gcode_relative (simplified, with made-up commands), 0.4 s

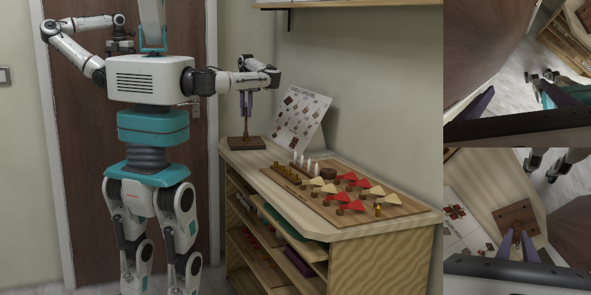R 536 -193 1006, 0 1 -100, -5 100 1, 24. L 262 326 1198, 0 0 -100, 0 -100 0, 128. Base. Camera -1441 -1078 1492, 85 44 -29, 46 -89 -1

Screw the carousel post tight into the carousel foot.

T1 G91 G1 X0.0 Y0.0 Z0.0 A-0.1 B0.0 C6.9 S0.0
